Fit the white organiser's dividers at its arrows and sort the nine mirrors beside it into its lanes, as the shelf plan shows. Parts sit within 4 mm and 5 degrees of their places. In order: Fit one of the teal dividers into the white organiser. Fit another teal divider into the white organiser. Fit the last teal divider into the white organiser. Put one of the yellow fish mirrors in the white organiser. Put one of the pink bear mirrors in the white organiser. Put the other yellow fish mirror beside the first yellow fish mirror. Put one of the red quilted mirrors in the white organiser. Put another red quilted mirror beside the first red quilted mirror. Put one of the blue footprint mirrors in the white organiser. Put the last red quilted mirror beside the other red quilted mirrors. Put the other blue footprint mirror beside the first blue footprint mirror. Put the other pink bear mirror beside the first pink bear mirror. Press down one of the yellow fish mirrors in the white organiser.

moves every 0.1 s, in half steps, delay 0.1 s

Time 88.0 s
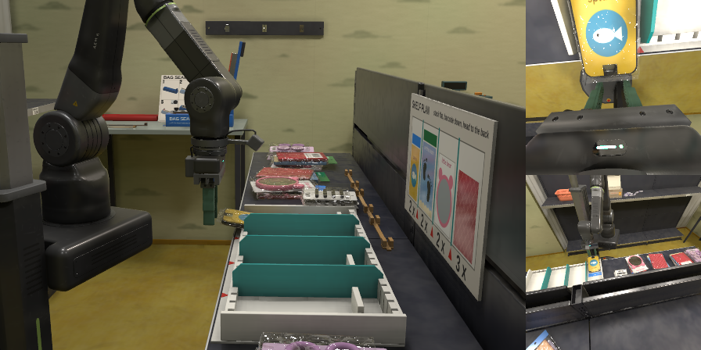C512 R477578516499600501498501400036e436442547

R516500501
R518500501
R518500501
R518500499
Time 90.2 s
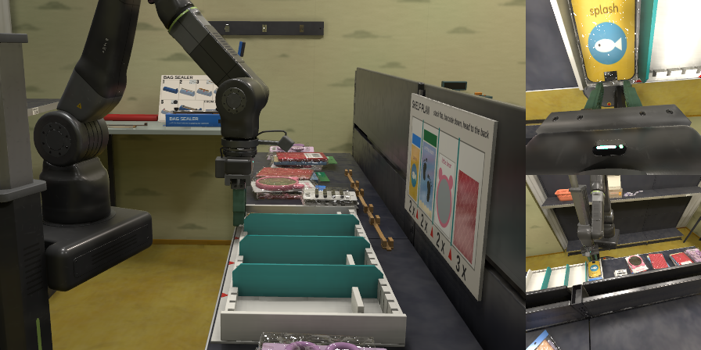C512 R491578515499600501498501400036e444446546

R508500503
R508500503
R506500500
hold
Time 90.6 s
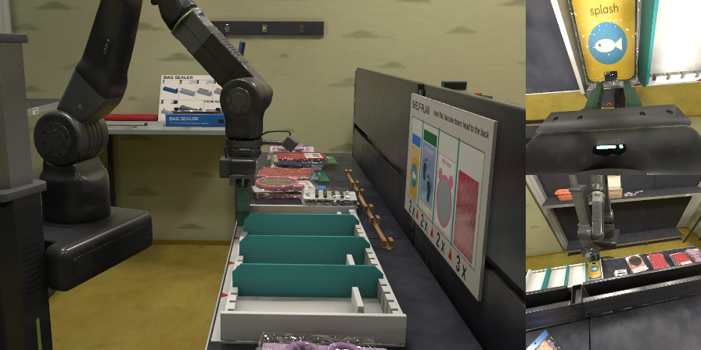C512 R493578515499600501498501400036e445447546

hold
hold
R496490502500500498497
R492480503
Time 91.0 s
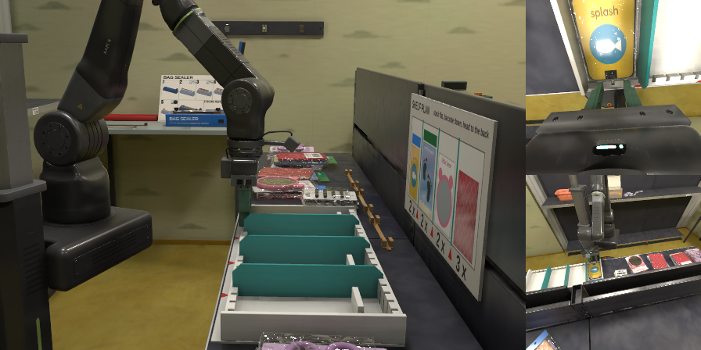C512 R493578515499600501498501400036e444446546

R486466503
R484456503
R486458503
R488470503
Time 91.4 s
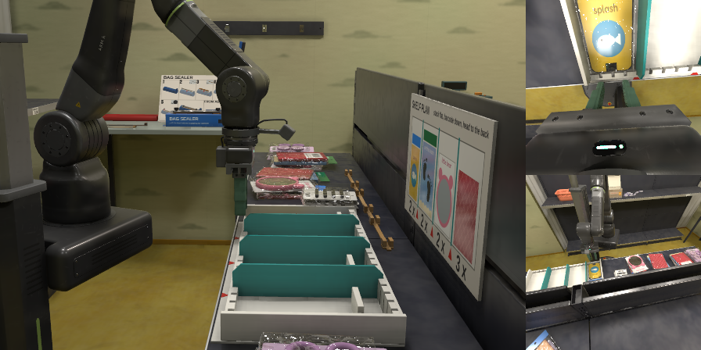C512 R491570516500600501498501400033e436443548

R494484502
hold
hold
hold
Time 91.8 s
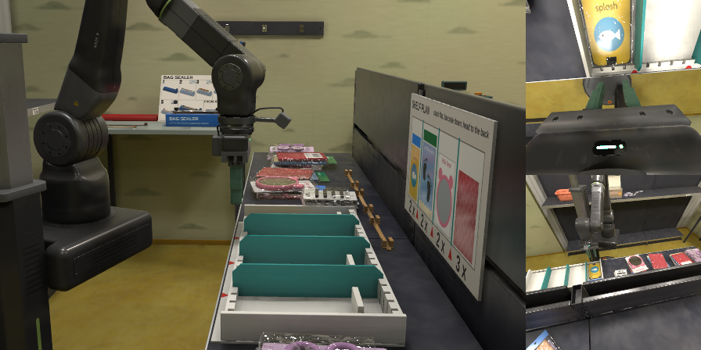C512 R490568516500600501498501400033e435442548

B500501500
B497507500
B491518500
B485531500
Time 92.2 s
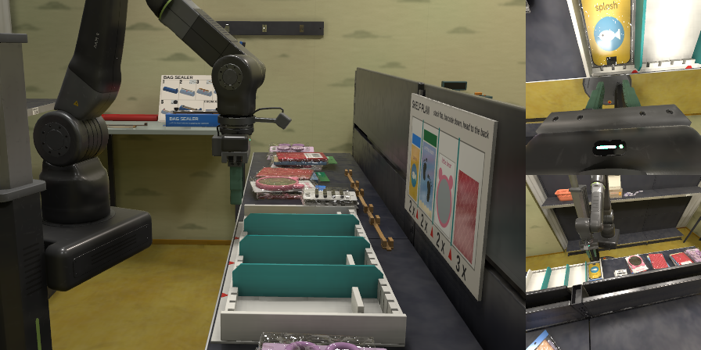C512 R488568516499600501498501400033e431442548

B481543499
B478550499
B476554499
B475555499
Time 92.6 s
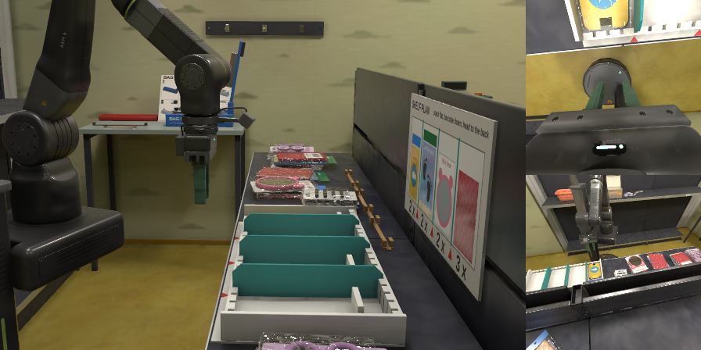C512 R466567515500600501498501400033e408442548

B476552499
B479545500
B484536500
B489524500
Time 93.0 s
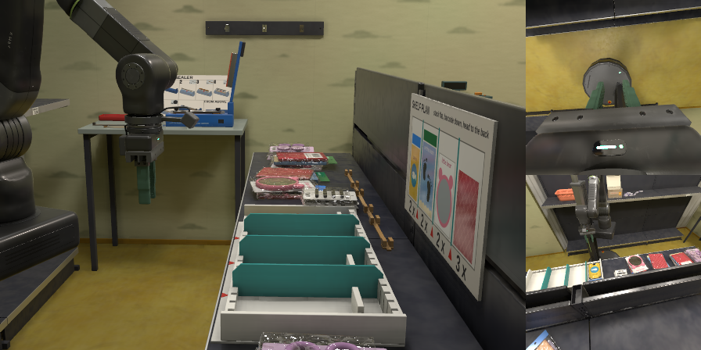C512 R443567514500600501497501400033e387442547

B495511499
hold
hold
R500500502
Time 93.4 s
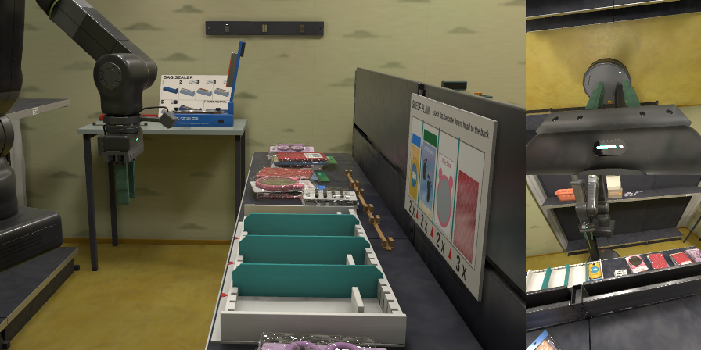C512 R438568514500600501497501400033e384442547

hold
hold
hold
hold
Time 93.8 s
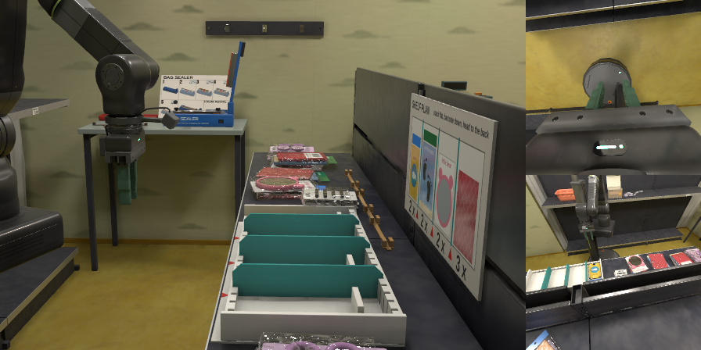C512 R438568514500600501497501400033e383442547

R500500502
R508502507500494496500
R525504516501486490500
R546508529499474484500
R567512545497464478500
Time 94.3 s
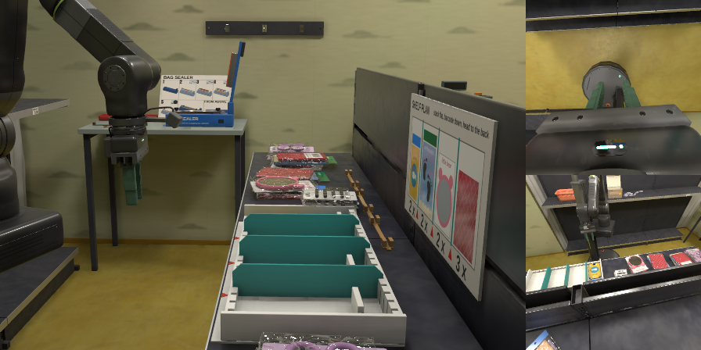C512 R444569517506600501508501400033e385442548

R584514558496454470500
R597512571492446463500
R606508585489440459500
R612502598485436455500
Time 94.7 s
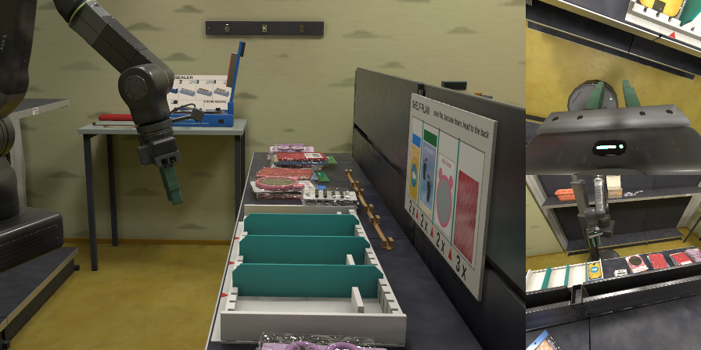C512 R465572532530595503544489411033e391445553

R609494606479434450500
R603488613475436448500
R594482617470440446500
R583476614465446448500
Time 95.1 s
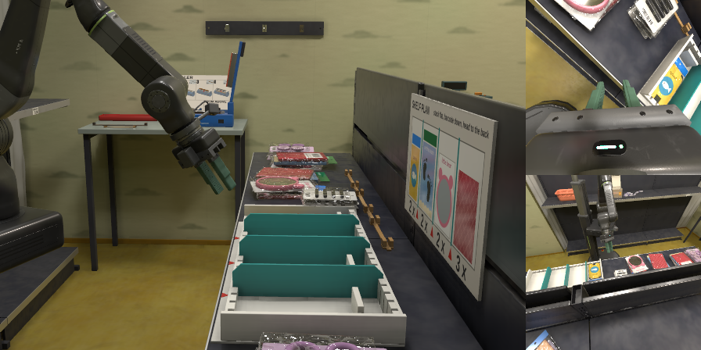C512 R487570556561579508569453445033e398448562

R567472611463452449500
R553468606463460453500
R540468595463468457500
R527470580466474464500
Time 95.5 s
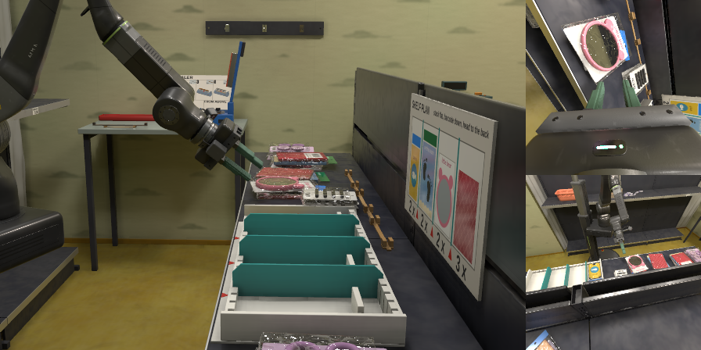C512 R500564578581557511558421483033e402451573

R518474563472480470500
R511480547478486476500
R504486532483492483500
R501492518491496489500
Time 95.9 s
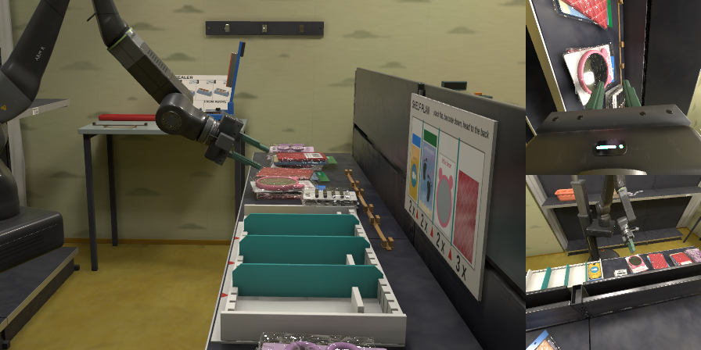C512 R502560589589544512544410504033e403453579

hold
R498498500
hold
hold
hold
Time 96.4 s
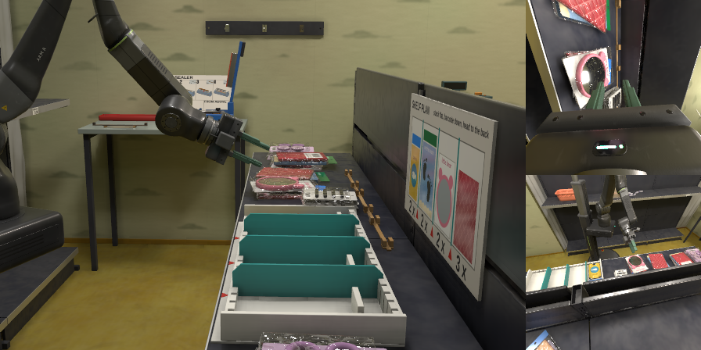C512 R503560589590542512542409505033e403454580

hold
R496498498
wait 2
R500498500
R506502500
R516506503
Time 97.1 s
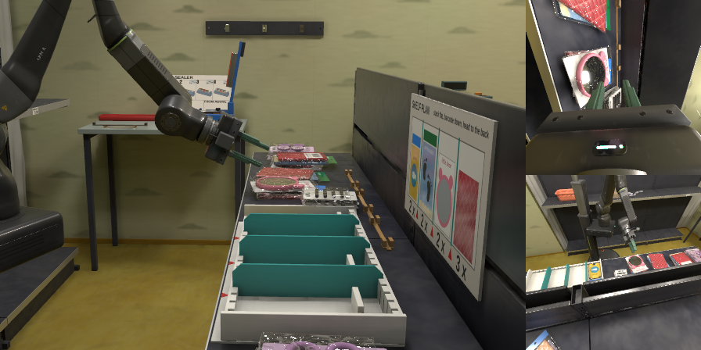C512 R503560589590542512542409505033e404454580

R528510506
R534514506
R532520504
R524524502
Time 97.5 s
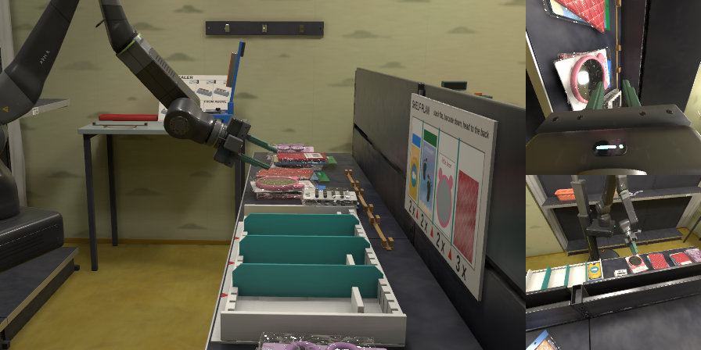C512 R509563591590543512542409505033e409458581

R510524501
R500518500
R496508500
hold
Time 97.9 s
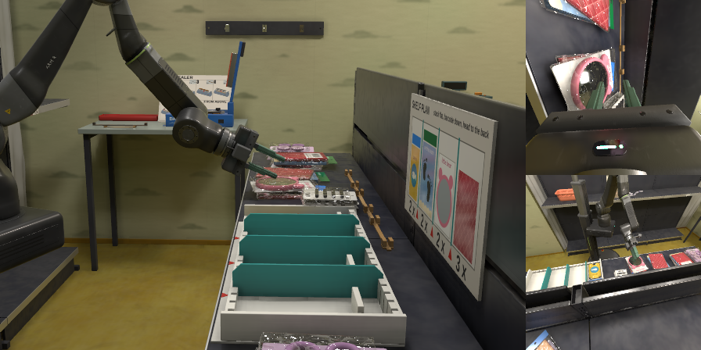C512 R512568591590543512542410506033e413461582

hold
R498500500
hold
R498502500
R498504500
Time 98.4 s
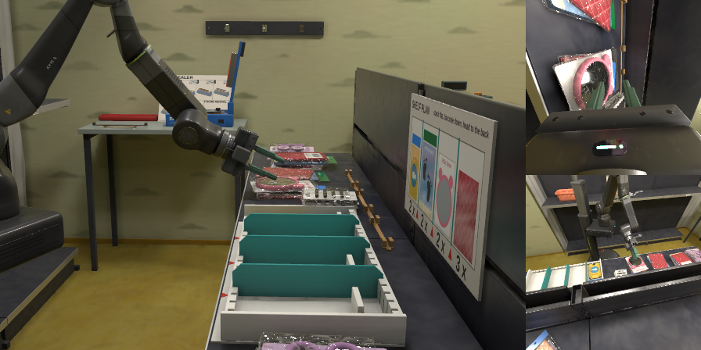C512 R512568591590542512542409505033e413462582

R498504500
R498498500
hold
hold
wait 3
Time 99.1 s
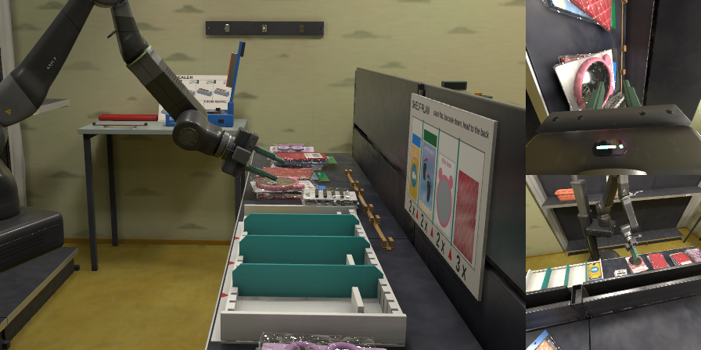C512 R512569591590542512542409505033e414462583

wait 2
R498500498
R496500498
R492502497
R488502499
R486500499
R486500499
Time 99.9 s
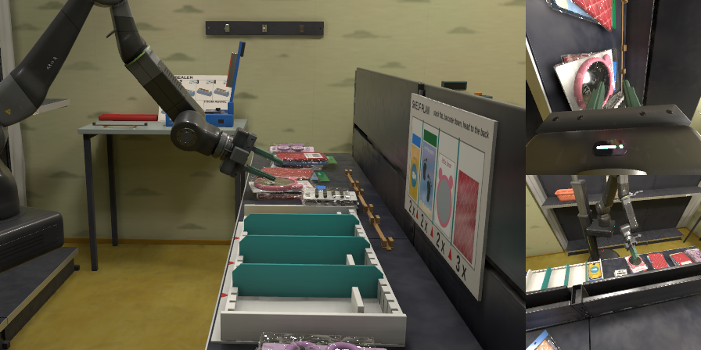C512 R510569591590542512542409505032e413461583

R486500499
R484500499
R484500497
R486500497
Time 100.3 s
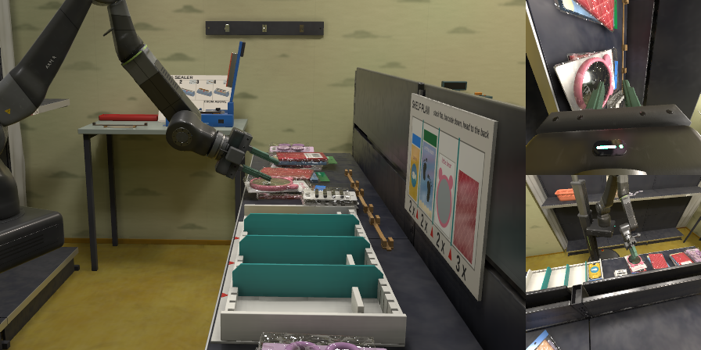C512 R508569590590542512542409505032e412461583

R486500499
R486500499
R488500499
R492500499
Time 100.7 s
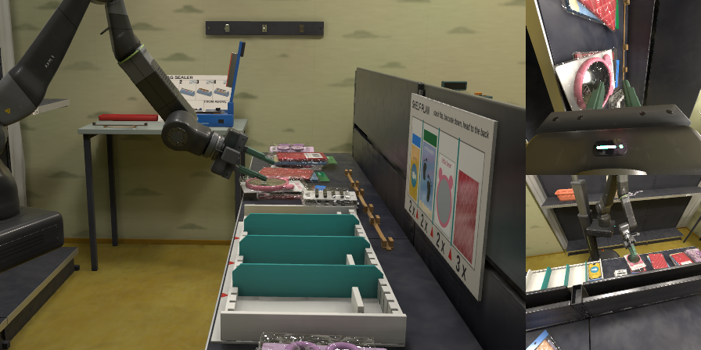C512 R505569590590542512542409505032e411460583

hold
hold
R496494500
R494490502500500500497
R486486499500500494500
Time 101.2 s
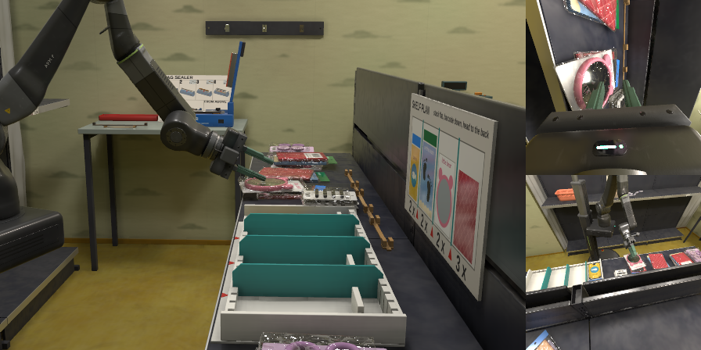C512 R505568590590542512542409505033e410459582

R476488496501500490494
R462492493503500484500
R451496491503500478500
R443498490502500476500
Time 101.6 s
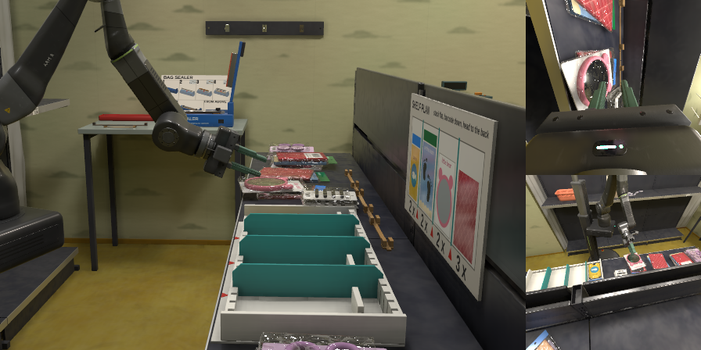C512 R499566589593534512534406504027e410460584

R442498492502500476495
R448502495503500478500
R456508495503500478500
R470518496503500478500
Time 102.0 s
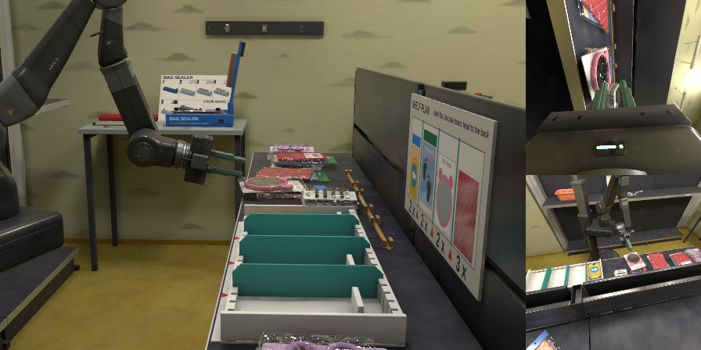C512 R488567587597518513518402502022e415466590

R486528499501500482500
R498534500501500484500
R502532500503500484500
R500526498503500488500
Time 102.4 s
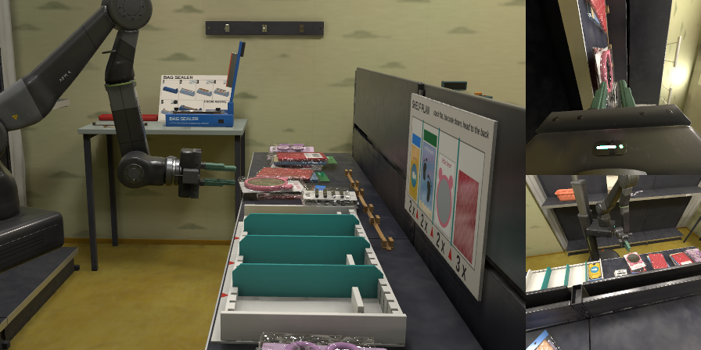C512 R485573587599505513505400501022e426480596

R496518498501500492500
R494508498500500494500
hold
hold
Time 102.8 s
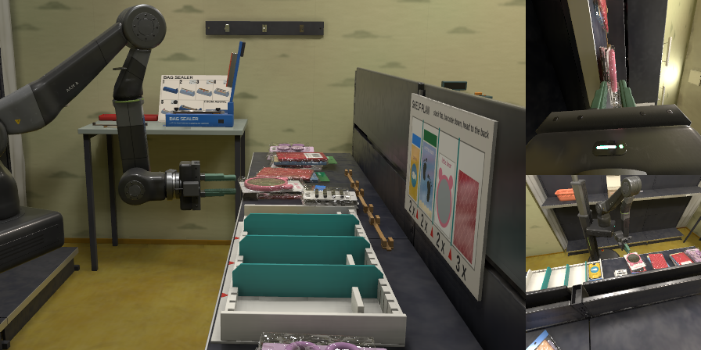C512 R485576587599500513500400500022e429486597

hold
R500498500
R504498500
R506498500
R506498500
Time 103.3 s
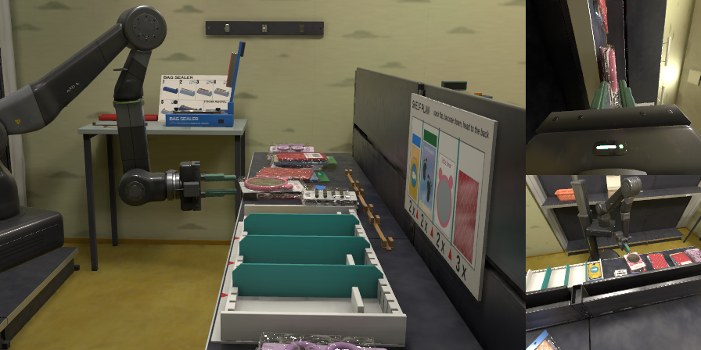C512 R486576587599500513500400500022e429485597

R506498500
R508498501
R508498501
R508500501
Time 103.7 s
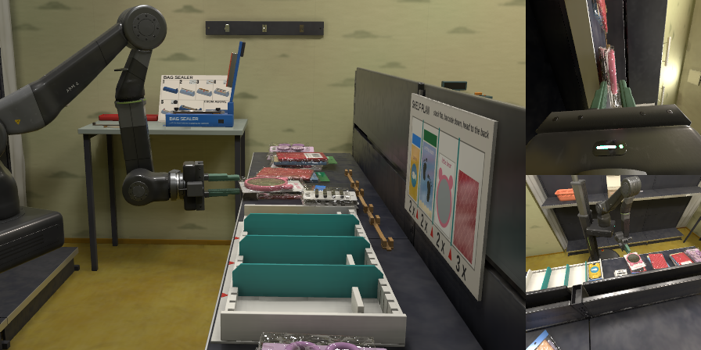C512 R488576587599500513500400500022e430485596

R510500501
R510498501
R508498503
R506498502
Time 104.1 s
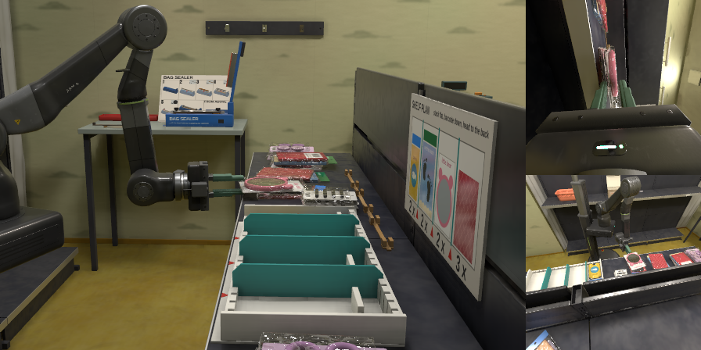C512 R491576587599499513500400500022e430485596

R506500502
R506498500
R508498501
R508498501
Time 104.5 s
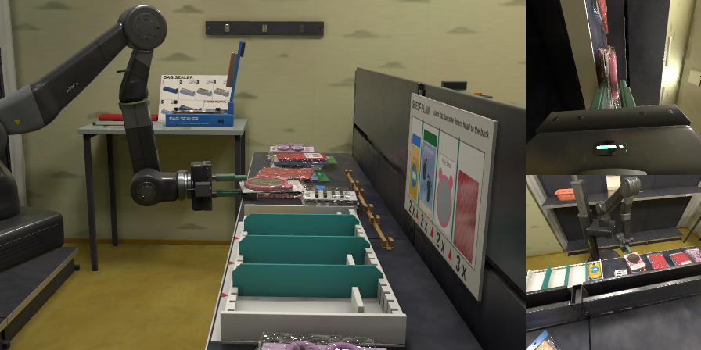C512 R492577588599500513500400500022e430485595

R508498501
R508498499
R504498498
R500500500
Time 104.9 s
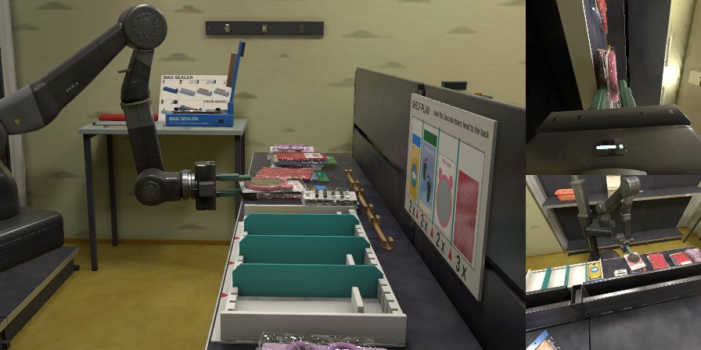C512 R495577588599500513500400500022e430485595

hold
R498498500
hold
R498498498500500500496
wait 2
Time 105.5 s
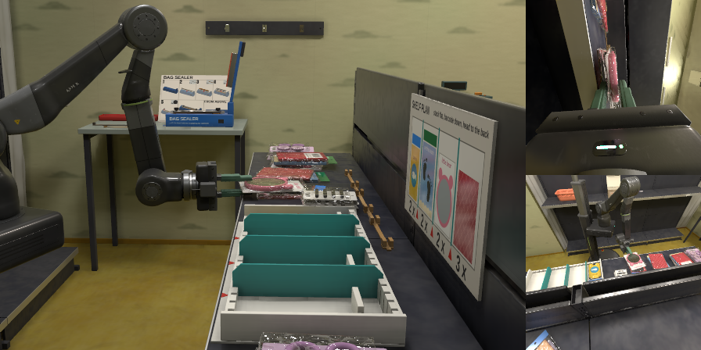C512 R495577588599500513500400500022e430485595

hold
hold
R498498500500500500496
hold
